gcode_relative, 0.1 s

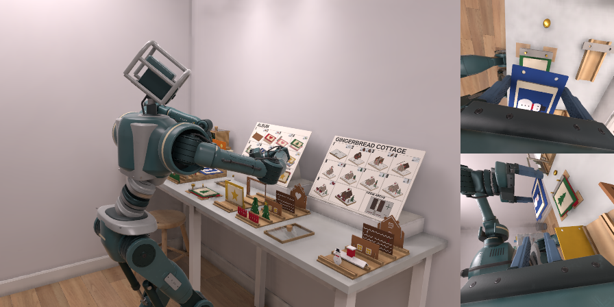R 449 -15 178, -58 75 -32, 43 -5 -90, 28. L 412 200 132, 0 0 -100, 99 -15 0, 99. Base. Camera -619 -1310 574, 61 77 -20, 79 -61 3

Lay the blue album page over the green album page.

T1 G91 G1 X-2.6 Y-6.9 Z-1.3 A-0.5 B-3.7 C0.3 S27.7
T2 G91 G1 X-1.7 Y6.1 Z-14.1 A0.0 B0.0 C1.3 S93.0
